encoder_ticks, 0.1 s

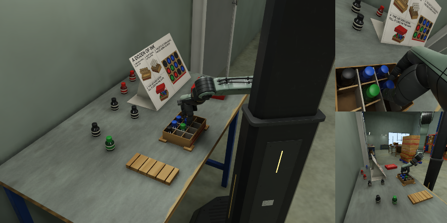R joints -101 -19 116 -38 -95 86, 155 286 70, 1 1 -100, 98 18 1, 11, tips 19 35 149, 21 76 150, 8 54 76, -14 51 68. Torso joints 839. Base. Camera -911 483 842, 82 -8 -56, -11 -99 -1
903,1833,3363,1616,966,3031,11,19,35,149,21,76,150,8,54,76,-14,51,68,839,0,0,2048

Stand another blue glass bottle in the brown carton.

903,1833,3363,1616,966,3031,14,19,32,149,20,79,150,8,54,76,-14,51,68,839,0,0,2048
